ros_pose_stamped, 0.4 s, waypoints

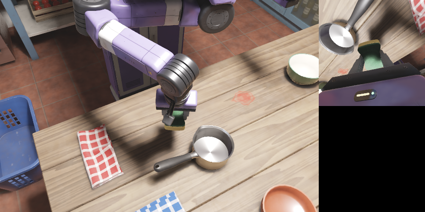R 513 -242 150, -22 15 -96, -52 -85 -1, 51. Camera 914 -504 823, -54 28 -80, 46 89 0
pose: {position: {x: 0.5133, y: -0.2424, z: 0.1505}, orientation: {x: -0.954, y: 0.268, z: 0.126, w: 0.041}}
gripper: {position: 0.0511}

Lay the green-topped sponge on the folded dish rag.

pose: {position: {x: 0.4857, y: -0.3576, z: 0.1509}, orientation: {x: -0.984, y: 0.124, z: 0.130, w: 0.016}}
gripper: {position: 0.0498}
